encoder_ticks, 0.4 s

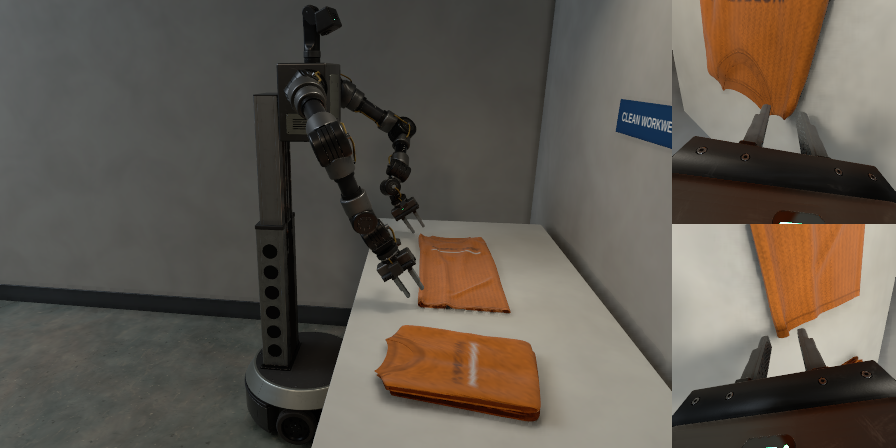R joints 52 64 -120 86 12 -21 9, 450 -515 53, 57 0 -82, 82 0 57, 38. L joints 60 14 -123 94 -33 -64 63, 468 111 54, 57 0 -82, -82 0 -57, 38. Torso joints 945. Base. Camera 419 -1893 684, -14 94 -30, 99 15 -1
2635,2777,680,3031,2180,1808,2148,38,2736,2212,648,3112,1677,1322,2765,38,945,0,0,2048

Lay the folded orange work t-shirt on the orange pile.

2680,2851,698,3141,2081,1780,2212,47,2742,2233,748,3174,1472,1339,2798,47,945,0,0,2048
